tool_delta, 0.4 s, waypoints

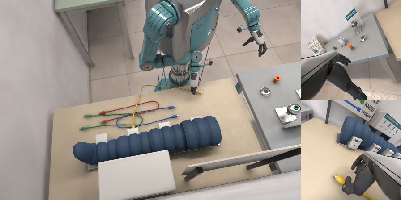R 214 1080 592, 21 97 -8, -36 0 -93, 16, tips 17 25 106, 17 68 108, 6 44 74. L 574 996 822, 0 100 0, -70 0 71, 96, tips 15 12 123, 21 -106 124, 4 -106 125. Base. Camera 1928, -6 90 44, 100 7 0

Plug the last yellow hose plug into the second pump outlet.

R504490522501500499499t500500499i500500500m500500500 L500500500 B500500500
